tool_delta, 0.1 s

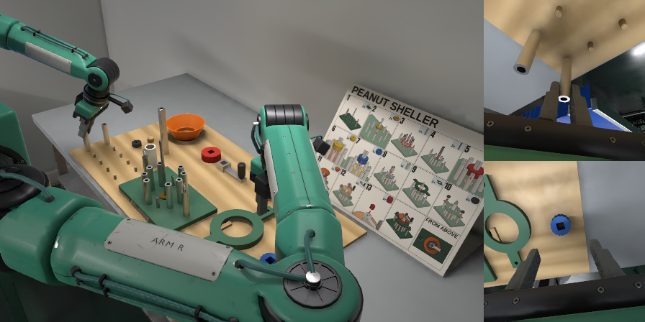R 72 574 678, 0 100 0, 62 0 -78, 70. L -452 646 1152, -42 90 12, -27 0 -96, 15. Camera 723, 1 54 84, 100 -1 0

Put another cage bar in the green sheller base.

R500500500 L489500475500500500496
